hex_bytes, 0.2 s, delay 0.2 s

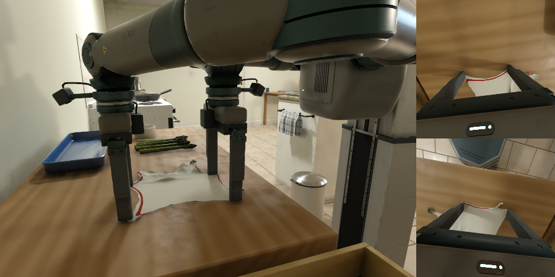R 28 222 502, -1 100 0, 31 0 -95, 128. L -165 222 441, 1 100 0, -28 0 96, 126. Base. Camera 235, 0 24 97, 100 2 0

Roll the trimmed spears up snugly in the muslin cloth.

81F7FC80080080080000080080080080080080003E800800800
